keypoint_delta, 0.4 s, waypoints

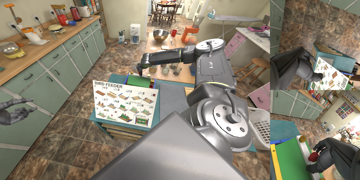R 41 502 574, 1 100 -1, -26 1 97, 48, tips 12 9 105, 18 69 106, 3 70 105, -11 70 102, -23 72 92. L -424 329 178, 60 40 69, 32 -91 25, 25, tips 13 -13 105, 13 -66 106, 6 -37 62, -8 -34 56, -18 -33 50. Base. Head -35 52. Camera 684, 0 79 61, 100 0 0

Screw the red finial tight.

R503499499535500533464499471t500500500i500500500m500500500r500500500l500500500 L500500500501496502498504500t500500500i500500500m500500500r500500499l500500500 B500500500 E501500
